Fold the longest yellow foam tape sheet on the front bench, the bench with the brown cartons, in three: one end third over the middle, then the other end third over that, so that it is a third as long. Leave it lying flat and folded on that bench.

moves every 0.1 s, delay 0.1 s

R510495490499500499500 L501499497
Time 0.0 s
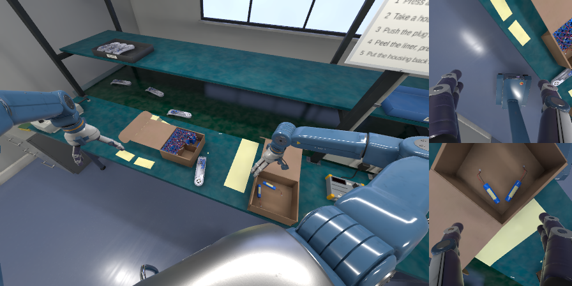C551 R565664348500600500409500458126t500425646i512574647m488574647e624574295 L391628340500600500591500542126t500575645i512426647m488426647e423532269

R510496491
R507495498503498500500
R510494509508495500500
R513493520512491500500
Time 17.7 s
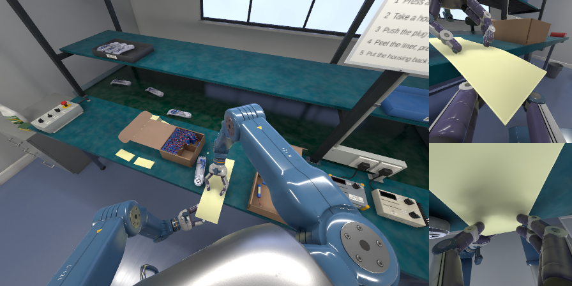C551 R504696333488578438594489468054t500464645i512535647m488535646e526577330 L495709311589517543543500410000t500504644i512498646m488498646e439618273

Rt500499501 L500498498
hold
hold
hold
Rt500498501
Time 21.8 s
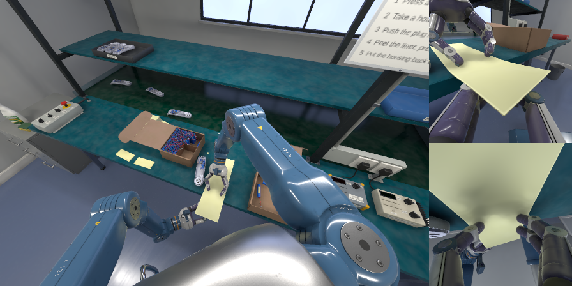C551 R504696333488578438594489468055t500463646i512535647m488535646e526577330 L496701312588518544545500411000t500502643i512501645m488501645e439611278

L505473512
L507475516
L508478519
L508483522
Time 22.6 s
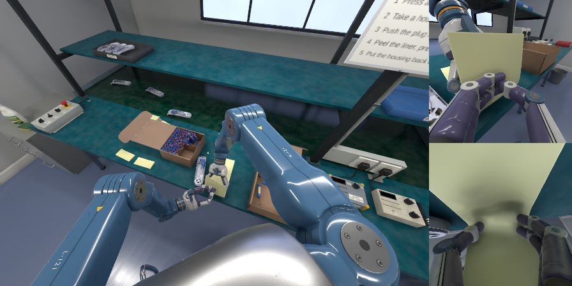C551 R504696333488578438594489468055t500463646i512535647m488535646e526577330 L501686329588517544545500411000t500502643i512501645m488501645e448595285

L506500513
L504501508
L503502505
L503501502
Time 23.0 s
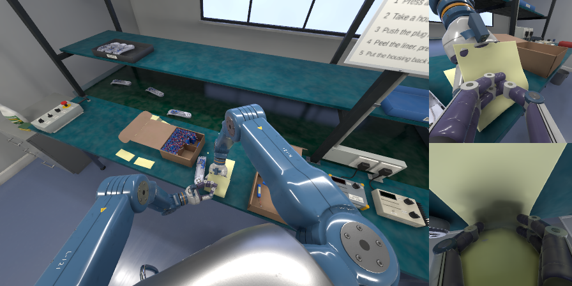C550 R504696333488578438594489468054t500463646i512535647m488535646e526577330 L503687334588517544545500411000t500501643i512501645m488505643e448598284

Rm500502501 Lm500514492
R500501497501500499500 Lm500513492
hold
hold
hold
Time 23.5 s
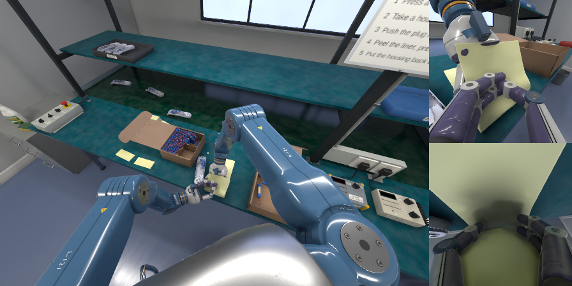C550 R504696333488578438594489468055t500463645i512535647m488535647e526577330 L503687334588518544545500411000t500501642i512501645m488506642e448598284

Rm500501500
hold
hold
hold
hold
hold
hold
Rt500496500
hold
hold
hold
Rm500501500
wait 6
Rt500497501m500502499
hold
hold
Rm500501500
hold
Rm500500501
hold
hold
hold
hold
Rm500500501
hold
hold
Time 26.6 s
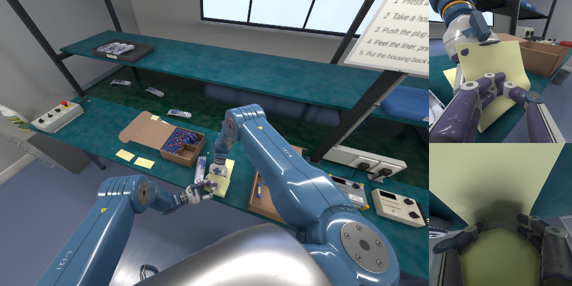C550 R504696333488578438594489468055t500463646i512535647m488536647e526577330 L503687334588518544545500411000t500501642i512501645m488506642e448598284

Rm500499500
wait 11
Rm500499499
Rt500498500
hold
Rm500499500
hold
hold
hold
hold
hold
hold
hold
Rm500498501
hold
hold
hold
hold
Rt500499501
hold
Rm500498500
Rm500498499 L502499499
L500499500
L499499500
R501499499 L499499500
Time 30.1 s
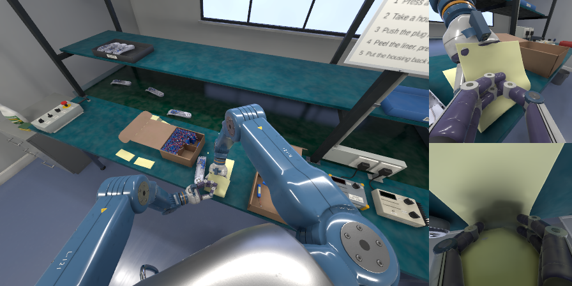C550 R504696333488578438594489468055t500463646i512535647m488536647e526577330 L503687334588518544545500411000t500501642i512501645m488506642e448598284

R502496503
R506491514t500499500
R509486524t500500499
R511485527m500501500 Li500519489
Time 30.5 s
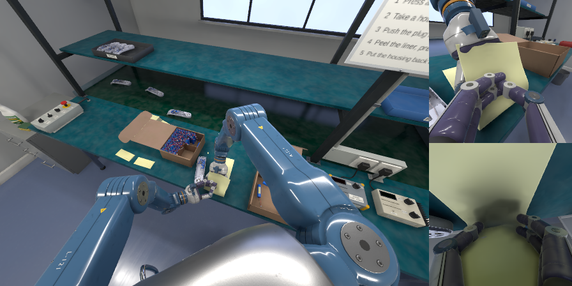C551 R506693337488578438594489468055t500462646i512535647m488534646e529577330 L502687335588517544545500411000t500500642i512501645m488506642e448598284

R511485528t500501499
R511486525t500501500
R512487522499500500500 L501500498
R513487518497500499500 L501504498499500502500
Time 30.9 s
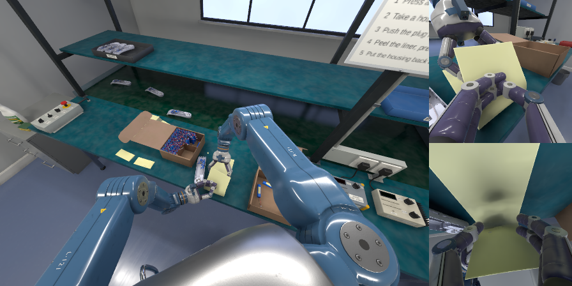C551 R509688349488578439594489468055t500463645i512535647m488535646e532578331 L502687335588518544545500411000t500500642i512501645m488506643e448598284

R514489512496500499500 L502508499498500504500
R510494499 L502510499498500505500m500513492
L502510498498500505500
R505500482 L502507498498500504500
